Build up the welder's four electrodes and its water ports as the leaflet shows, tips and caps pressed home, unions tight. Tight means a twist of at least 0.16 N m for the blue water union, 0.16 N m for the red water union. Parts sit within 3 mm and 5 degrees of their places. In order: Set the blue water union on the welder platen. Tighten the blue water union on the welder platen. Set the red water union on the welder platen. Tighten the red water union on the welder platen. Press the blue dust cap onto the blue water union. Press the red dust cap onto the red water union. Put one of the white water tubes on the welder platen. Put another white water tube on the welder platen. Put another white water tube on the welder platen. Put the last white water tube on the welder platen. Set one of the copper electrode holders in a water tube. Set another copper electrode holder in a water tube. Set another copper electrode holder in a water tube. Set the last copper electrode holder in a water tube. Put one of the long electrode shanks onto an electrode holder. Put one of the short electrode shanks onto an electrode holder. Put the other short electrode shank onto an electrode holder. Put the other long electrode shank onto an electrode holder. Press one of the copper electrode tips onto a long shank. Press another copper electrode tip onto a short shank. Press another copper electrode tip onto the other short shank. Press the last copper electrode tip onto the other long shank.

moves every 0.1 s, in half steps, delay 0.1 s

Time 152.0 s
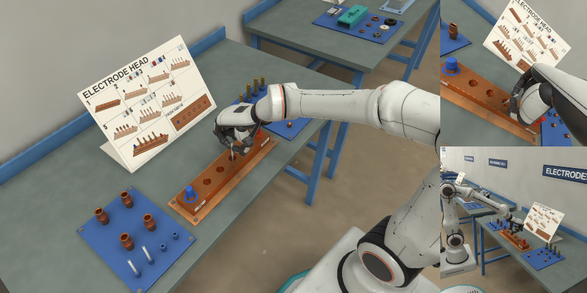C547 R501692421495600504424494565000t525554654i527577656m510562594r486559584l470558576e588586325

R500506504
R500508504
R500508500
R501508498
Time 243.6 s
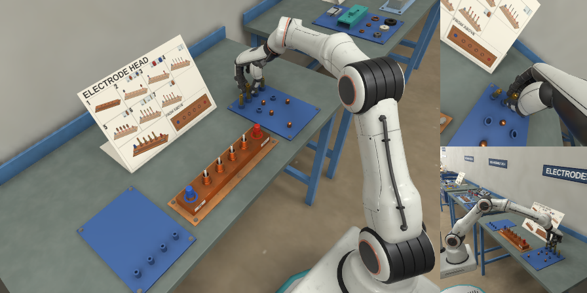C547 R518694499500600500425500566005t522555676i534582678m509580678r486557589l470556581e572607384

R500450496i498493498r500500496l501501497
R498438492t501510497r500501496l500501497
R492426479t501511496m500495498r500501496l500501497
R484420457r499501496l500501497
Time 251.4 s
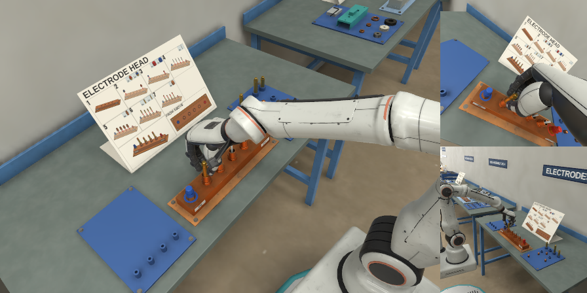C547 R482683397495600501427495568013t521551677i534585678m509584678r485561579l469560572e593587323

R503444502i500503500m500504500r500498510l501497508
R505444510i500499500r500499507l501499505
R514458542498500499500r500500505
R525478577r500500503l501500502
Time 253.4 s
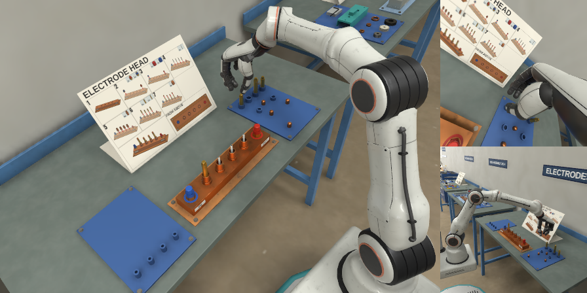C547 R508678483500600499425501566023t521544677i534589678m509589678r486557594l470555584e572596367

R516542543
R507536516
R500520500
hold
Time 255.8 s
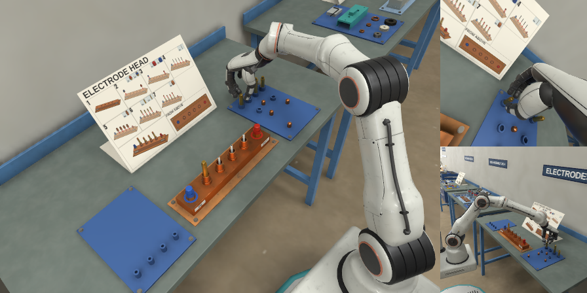C547 R511695491500600500425500566023t521544677i534589678m509589678r486557594l470555584e570603378

hold
hold
hold
hold
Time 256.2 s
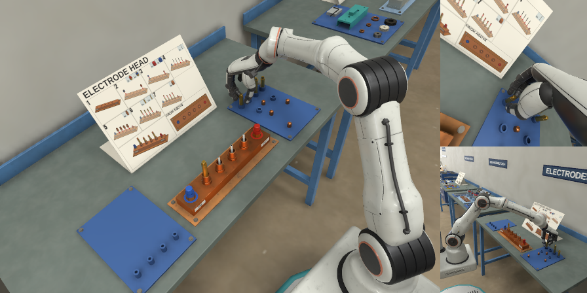C547 R511697491500600500425500566023t521544677i534589678m509589678r486557594l470555584e570603378

hold
Rt500506500i500494500m500495500
hold
Rt500506500i500494500m500495500
Rt500506500i500493500m500495500
Rt500505500i500494500m500495500
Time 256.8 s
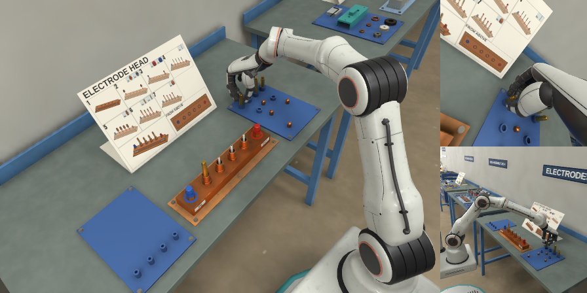C547 R511697491500600500425500566011t521550677i534582678m509584678r486557594l470555584e570603378

Rt500506500i499493500m500495500
Rt500503499i499497499m500499500
Rt501508497i499496498m499498498r500500498l500500499
Rt501512495i498494497m499496497r500500496l501501496
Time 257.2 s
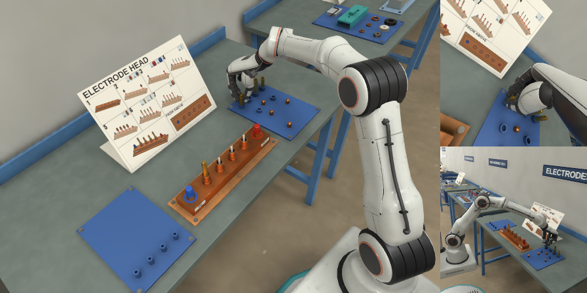C547 R510697491500600500425500566007t521552678i534579679m509581679r486557594l470555584e570603378

Rt502513495m499495497r500500496
R501488498i498493498m500495498r500500496l501501496
R501472498t502511497r500500496l501501497
R500454496t501511497r500501496l501501497
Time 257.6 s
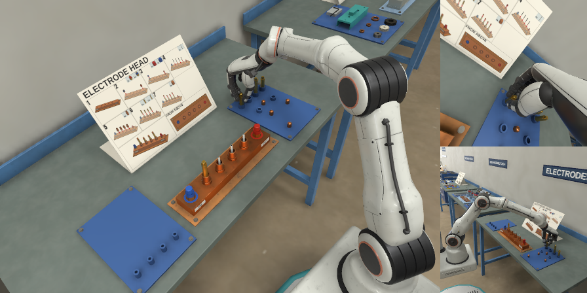C547 R510696491500600500425500566005t521554676i534579679m508581678r486557589l470556580e570603378

R500442493r500501496l500501497
R495432478
R490426456r500501496l500501497
R483428433
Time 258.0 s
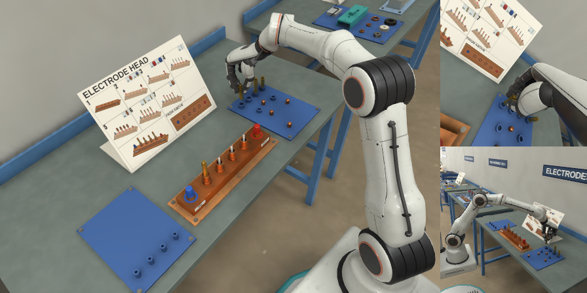C547 R510683488500600500425500566005t521554676i534579679m509581678r486558585l470558576e571601374

R481438420r500501496l500501497
R479452412
R478462406r499502498l500501498
R476468405
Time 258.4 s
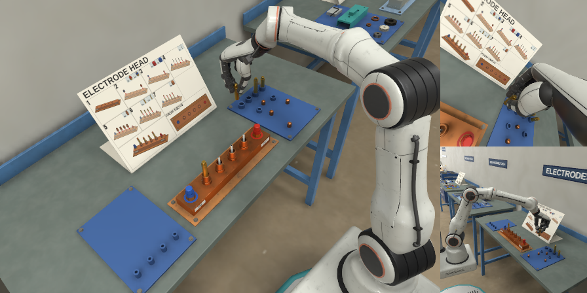C547 R505671470499600501425499566005t521554676i534579679m509581678r486558581l469559573e573593359

R477474404
R477478401i499493497r500502499
R477482401
R476486398
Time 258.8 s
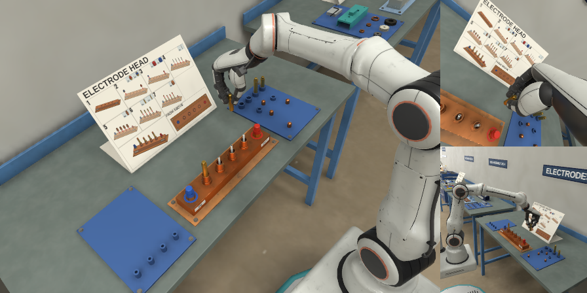C547 R500666450500600501425499566005t521554676i534578678m509581678r486561580l469559572e578588343

R476488398
R477492401
R476494403
R477498404
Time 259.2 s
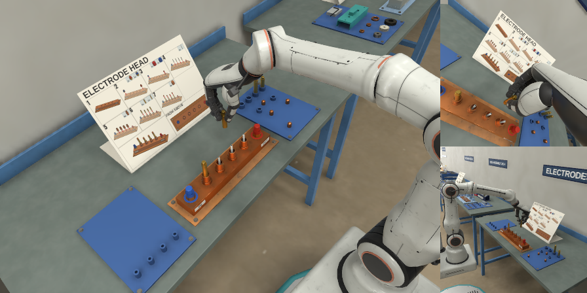C547 R495664428500600501425499566004t521554676i534577678m509581678r486561579l469559572e585586329

R476502405
R483510426
R488518455
R495518481
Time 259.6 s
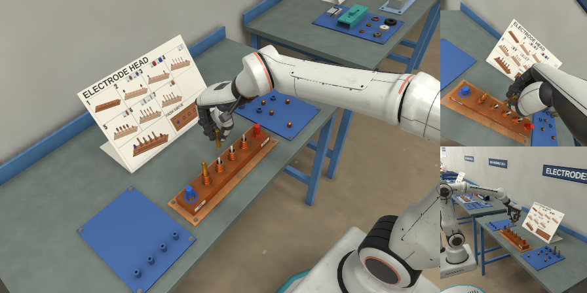C547 R491665410500600501425499566004t521554676i534577678m509581678r486561579l469559572e593587321

R500510493
R501502498
hold
hold
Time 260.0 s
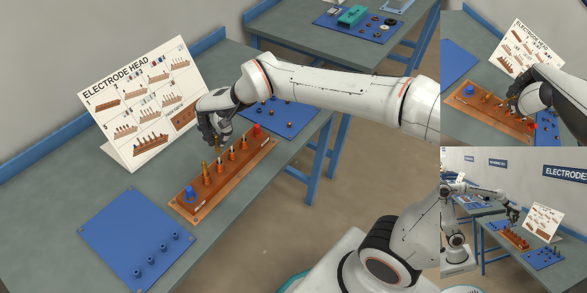C547 R490667409500600501425500566004t521554676i534577678m509581678r486561579l469559572e594587321

hold
hold
R502500501
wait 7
Rt502511497m500494497
R503504499501500503500
R506514499502500504500
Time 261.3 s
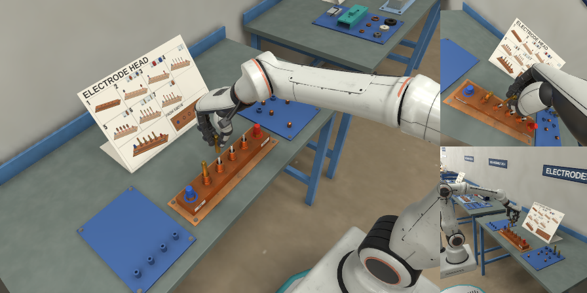C547 R490668409500600500425500566004t521554676i534577678m509581678r486561579l469559572e594587321

R506522499504500505500
R503526499
R502524501
R500522500
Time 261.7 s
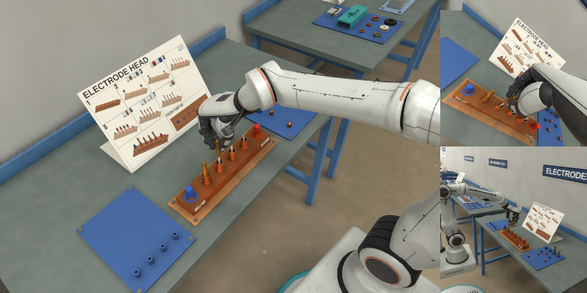C547 R491672409497600502425497566004t521554677i534577678m509581677r486561579l469559572e594587320

R500518500
R500518500
R498516499
R498512499
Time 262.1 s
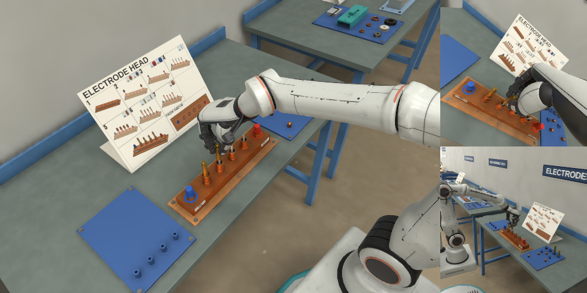C547 R491677409498600502425497566004t521554677i534577678m509581677r486561579l469559572e593587321

R500506500
hold
R503500499
hold
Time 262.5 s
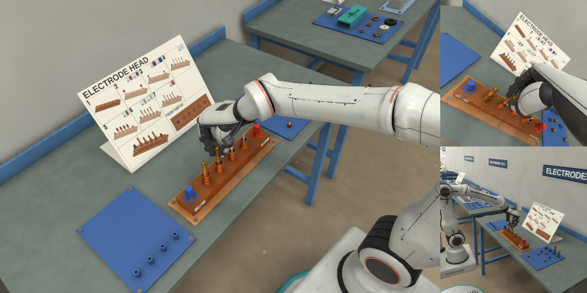C547 R490679409497600502425497566004t521554677i534577678m509581677r486561579l469559572e593587321

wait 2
R502502501502500501500
R502506501504500500500
R503510499
R501512498502500501500
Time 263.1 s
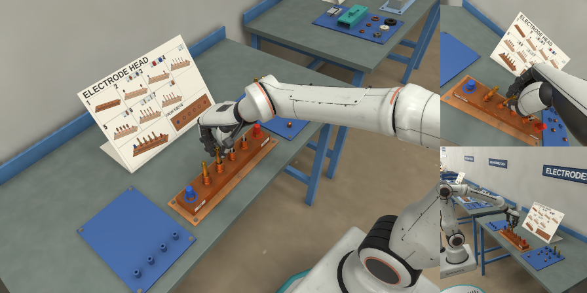C547 R490680409497600504425496566004t521554677i534577678m509581677r486561579l469559572e593587321

R500516500
R502520501
R502522501
R502518501
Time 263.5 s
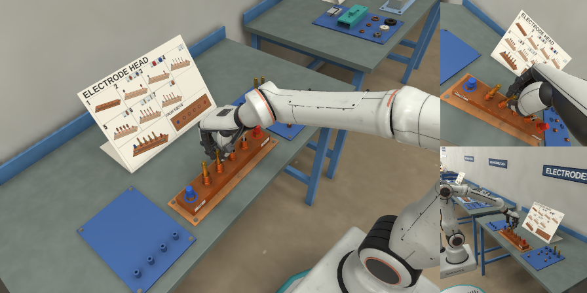C547 R490684409497600504425495566004t521554677i534577678m509581677r486561579l469559572e593587322

R500510500
R500506500
hold
R503500499
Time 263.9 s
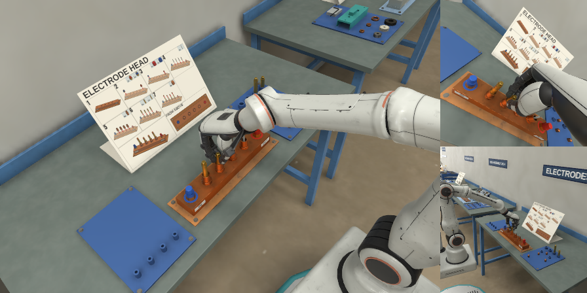C547 R490686409497600504425495566004t521554677i534577678m509580677r486561579l469559572e592587323

hold
hold
hold
R500502500t501506498i499497499m500497499
R500502500500502500500t500499500i500499500m500499500
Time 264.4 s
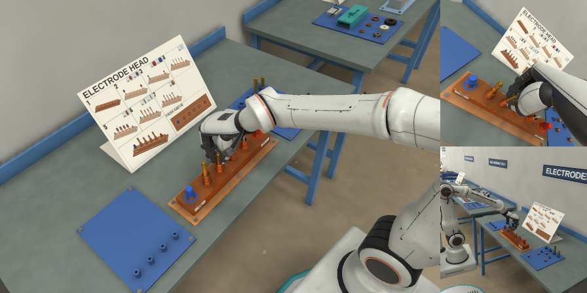C547 R491686409497600504425495566004t521554677i534577678m509580677r486561579l469559572e592587323

R502502501500504500500i500501500m500501500
Rt500499500i500502500m500502500
R502502501500502500500t500499500i500503500m500503500
R500496500500504500500t500498500i500503500m500503500
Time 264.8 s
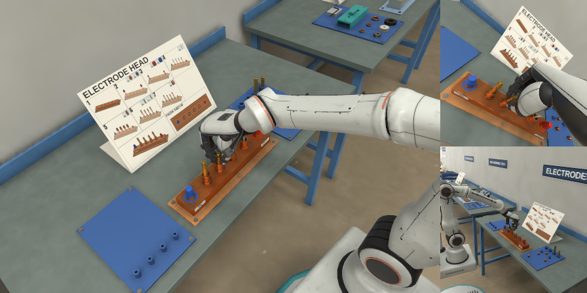C547 R490687409497600504426495567008t521551677i535579678m509582678r486561579l469559572e592587323

R501478498t500492500i500510500m500508500r500498505l501498504
R502456501i499508500m500506500l500498504
R506446513t501495500m500503500r500497510l501497508
R513448529r500499506l500499505
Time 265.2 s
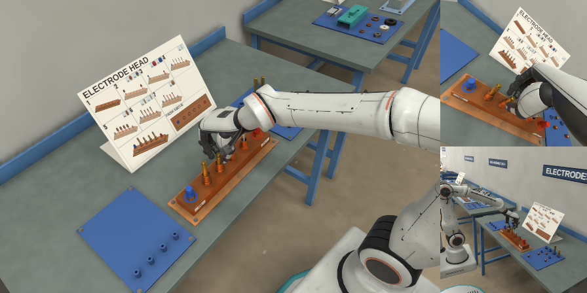C547 R490682409497600504427495568022t521545677i534587678m509589678r486559583l469558575e593587322

R525464558t500501500r500500505
R536480583498498499500t500501500r500500503l500500502
R540490598r500500503l501500502
R540492598r500500503l501500502
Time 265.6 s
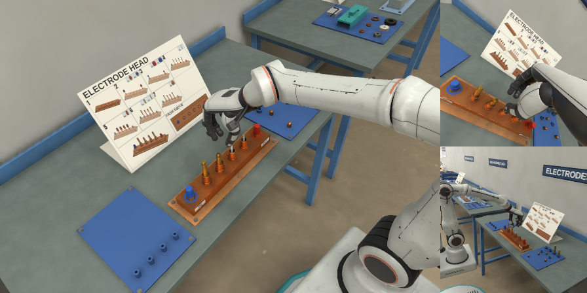C547 R495674420497600504427495568023t521544677i534588678m509588677r486558590l469557580e590587323

R540494595501500498500r500499502l501500502
R540496595501500498500r500499502l500500502
R539498597
R540500595501500498500l500499501
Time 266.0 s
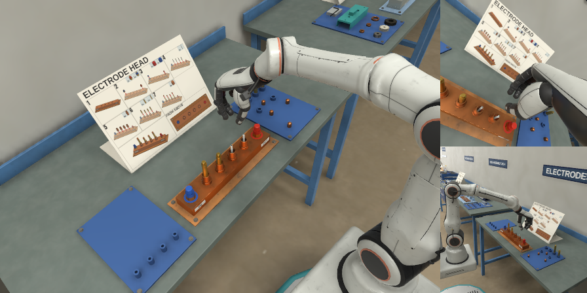C547 R503673442498600502426497567023t521544677i534588678m509588677r486557593l470556583e582586334

R540502595l501499501
R542502596501500498500
R542502596
R540502595500500500500
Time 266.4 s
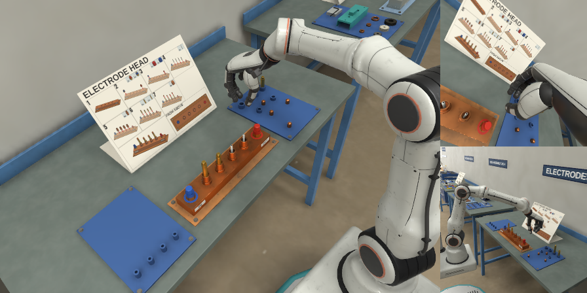C547 R512674463499600501426498567023t521544677i534588678m509588677r486557594l470555584e578589349

R540504595
R538508594501500498500
R539508592
R540510595503500499500
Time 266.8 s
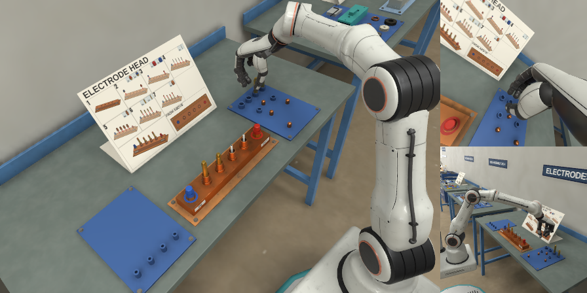C547 R520675484499600500425500566023t521544677i534588678m509588677r486557594l470555585e575596367

R540514595
R537518591502500501500
R536524583500500500500
R532532574
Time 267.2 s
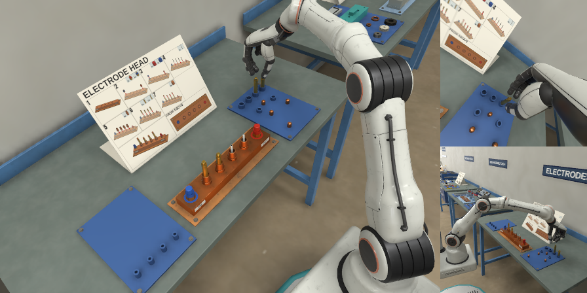C547 R528678505500600499425500566023t521544677i534588678m509588677r486557594l470555585e576608386

R520538548503500499500
R506534520
R501516503
hold
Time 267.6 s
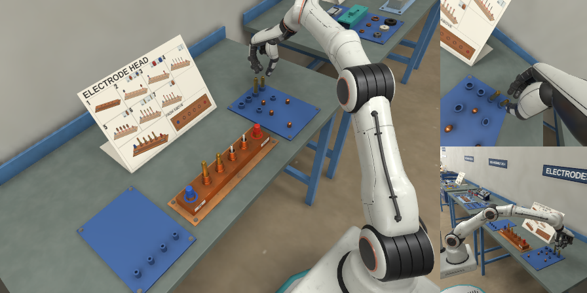C547 R533686516500600499424501565023t521544677i534588678m509588677r486557594l470555585e576619397

R499496497
hold
hold
hold
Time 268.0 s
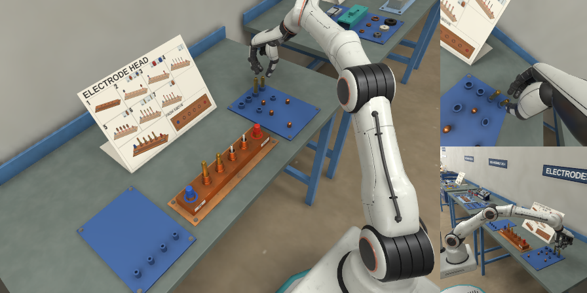C547 R533687516500600500425500566023t521544677i534588678m509588677r486557594l470555585e576619396

R499496497
R499496494
hold
hold
hold
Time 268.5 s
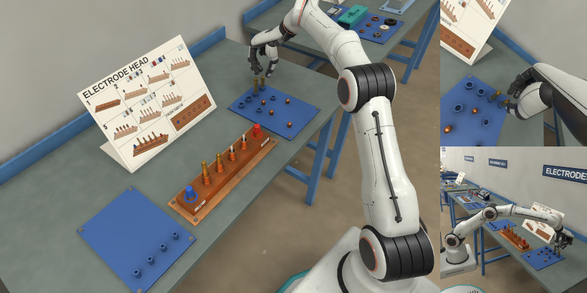C547 R532687516500600500425500566023t521544677i534588678m509588677r486557594l470555585e576618396

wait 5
R501512498
R503528499
R501540498
R501538498
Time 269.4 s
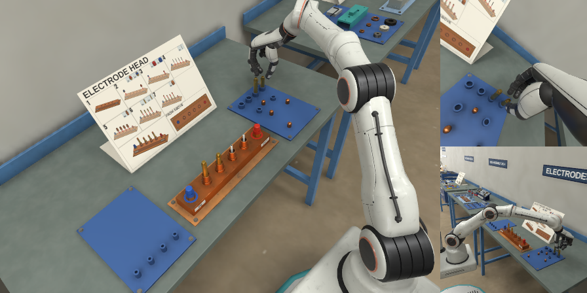C547 R533690516500600500425500566023t521544677i534588678m509588677r486557594l470555585e576619396

R501528498
R501516498
hold
R499498497
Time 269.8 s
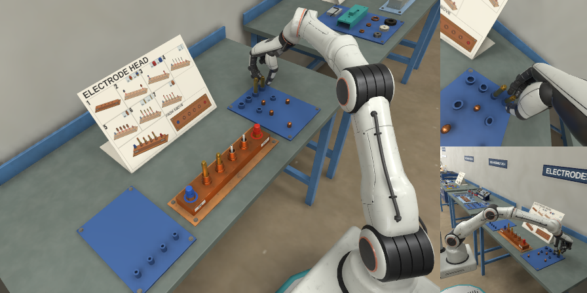C547 R533697516500600500425500566023t521544677i534588678m509588677r486557594l470555585e576619397

hold
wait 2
Rt500506500i500494500m500496501
R500498496
Rt500506500i500494500m500495500
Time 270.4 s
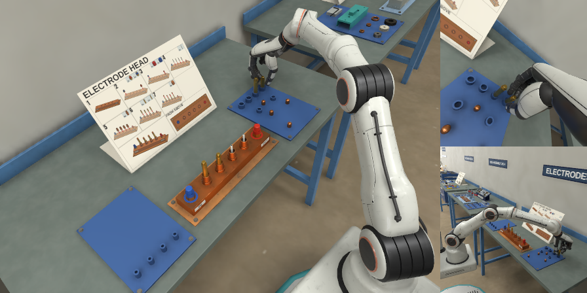C547 R533697516500600500425500566018t521547677i534586678m509587678r486557594l470555585e576619397

Rt500506500i500494500m500494500
Rt500505500i500494500m500494500
Rt500505500i500494500m500494500
Rt500504499i499498499m500498499
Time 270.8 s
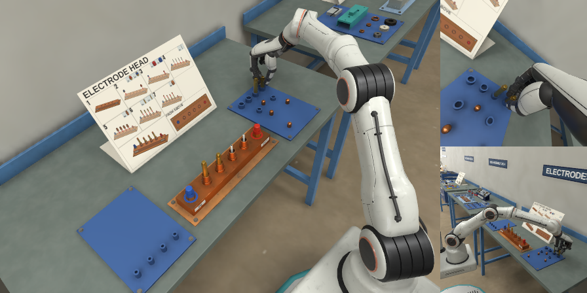C547 R533697516500600500425500566007t521552678i534580679m509581679r486557594l470555585e576619397

Rt501509497i499497498m500498498r500500497l500501498
Rt501513495i499496498m500496497r500500496l501500496
Ri499495498r500500496l501501496
R501488498m499494497r500500496l501501496
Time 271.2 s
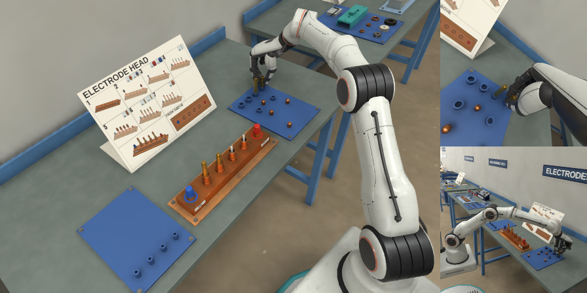C547 R533697516500600500425500566005t522554677i534580678m509581678r486557591l470556582e576619397

R501472498i498494498r500500496l501501496
R499452497r500500496
R499440494t501510497r500501496l500501497
R496428488r500501496l500501497
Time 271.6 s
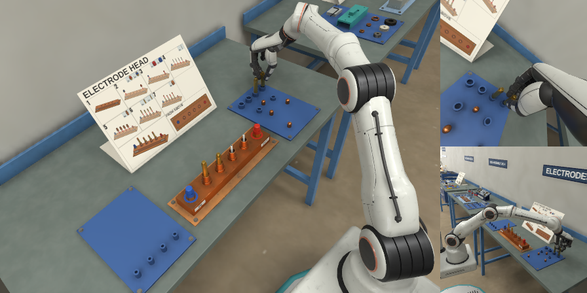C547 R533690516500600500425500566005t522554676i534579678m508581678r486557586l470557577e576618396

R493414477
R488404462r499501496l500501497
R484410450
R478420437
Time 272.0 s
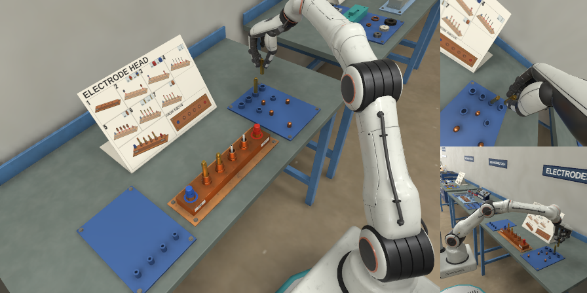C547 R531672510500600500425500566005t522554676i534579678m508581678r486558582l470558574e576613391

R475430426t500510497r500502498l500501499
R473440418
R469448413
R469456410r499502499
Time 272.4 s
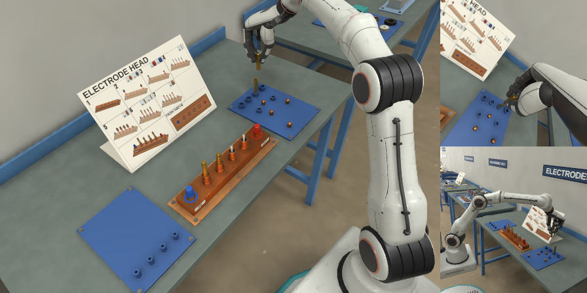C547 R525658494500600501425499566005t521554676i534579678m508581678r486560580l469560572e576602377

R470464408
R468470403
R467476405
R467482402
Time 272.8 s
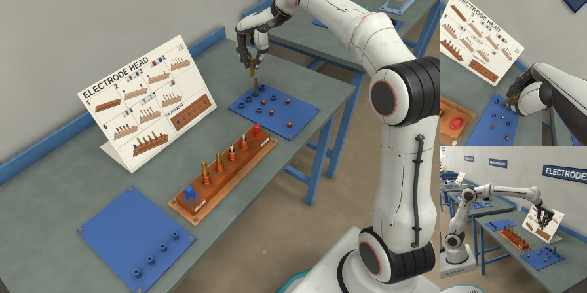C547 R519651475500600501425499566005t521554676i534579678m508581678r485561579l469560572e577592359

R468488403
R468494403
R468498403
R468504403
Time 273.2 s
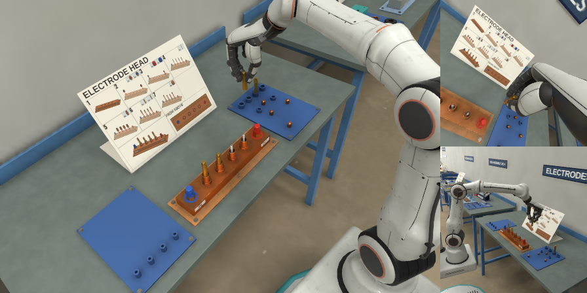C547 R512649454500600501425499566005t521554676i534579678m508581678r485561579l469560572e580587342

R467510402
R467520405
R470530408
R474542420
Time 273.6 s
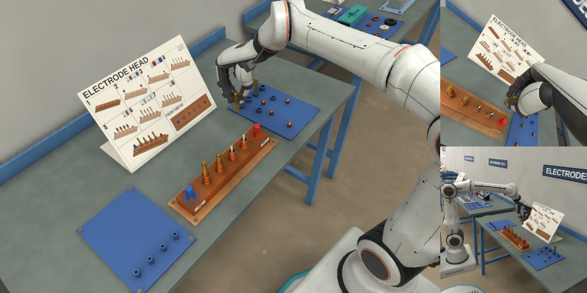C547 R505653433500600501425500566005t521554676i534579678m508581678r485561579l469560572e586586327

R477554434
R486558454
R495548478
R499530494
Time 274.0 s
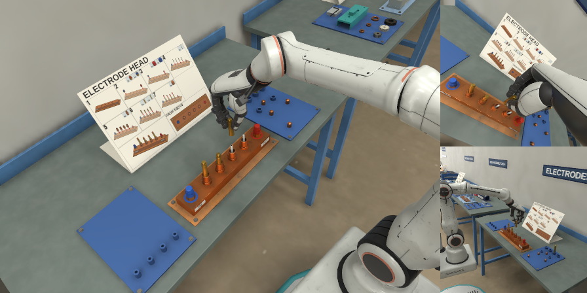C547 R500664420501600501425500566005t521554676i534579678m508581678r485561579l469560572e591587321

R500514500
R502502501499500502500
hold
hold
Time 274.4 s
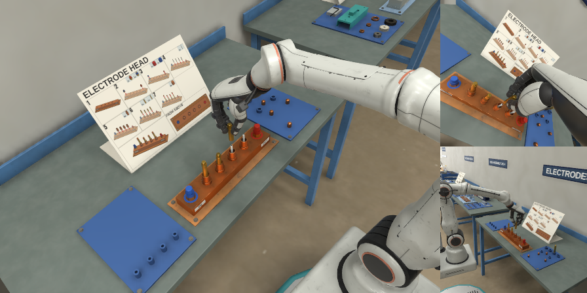C547 R500667420500600500425500566005t521554676i534579678m508581678r485561579l469560572e591587321

hold
hold
R501498498
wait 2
R503510499500500504500
R503522499502500508500
R503528499
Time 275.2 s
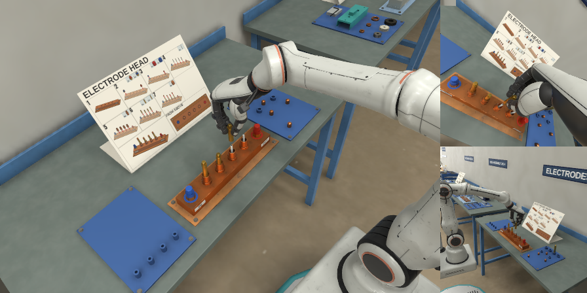C547 R500669420498600500425499566005t521554676i534579678m508581678r485561579l469560572e591587321

R503524499
R503522499
R503520499
R501518498
